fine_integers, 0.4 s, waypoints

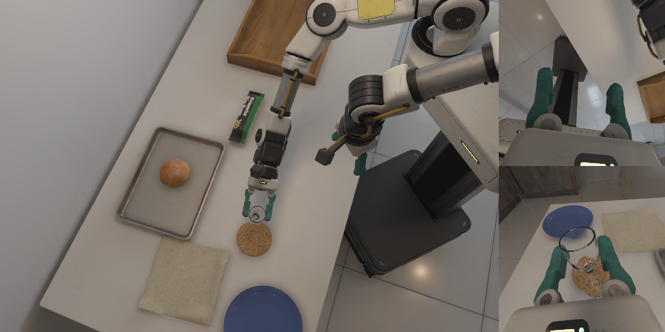R 606 -40 144, 58 77 -29, 82 -56 14, 39. L 402 -12 361, 0 0 -100, 0 -100 0, 72. Camera 695 241 1104, -12 -39 -91, -91 42 -6
60626,-4024,14422,-19001,-11235,-15217,3944,40242,-1222,36149,-31400,8,21,7200

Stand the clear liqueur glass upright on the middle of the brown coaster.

62786,-2345,12159,-18530,-8046,-16667,3167,40216,-1228,36146,-31408,8,15,7200
